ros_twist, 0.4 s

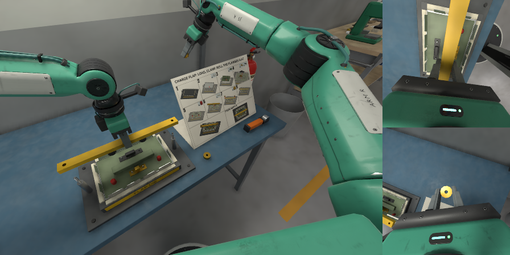R 837 -114 1150, 31 43 -85, 80 -59 0, 28. L 477 134 1025, 0 0 -100, -93 -38 0, 28. Base. Head -10 45. Camera 137 -14 1397, 69 -12 -71, -17 -98 0

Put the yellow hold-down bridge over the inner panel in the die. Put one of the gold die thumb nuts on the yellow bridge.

right_twist: {linear: {x: 0.000, y: 0.001, z: 0.000}, angular: {x: 0.00, y: 0.00, z: 0.00}}
right_gripper: {position: 0.000}
left_twist: {linear: {x: -0.012, y: 0.007, z: -0.080}, angular: {x: 0.00, y: 0.00, z: 0.02}}
left_gripper: {position: 0.000}
cmd_vel: {linear: {x: 0.000, y: 0.000}, angular: {z: 0.000}}
head: {pan: 0.00, tilt: 0.00}
